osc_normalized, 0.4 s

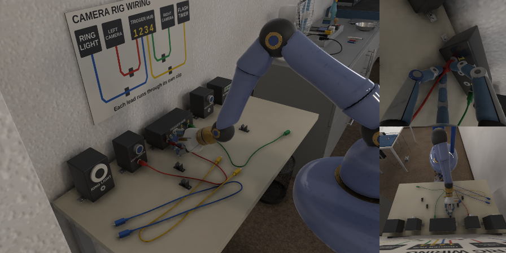R 677 68 802, 82 0 -57, 28 -87 41, 13, tips 0 -9 147, 22 13 147, -8 5 147. Base. Camera 72 730 1456, 53 -66 -54, -80 -60 -5

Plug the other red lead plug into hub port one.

[0.000, 0.000, 0.000, 0.000, 0.000, 0.000, 1.00, 0.000, 0.041, -0.025, -0.067, -0.040, -0.027, 0.053, -0.032, -0.037, 0.000, 0.000, 0.000]
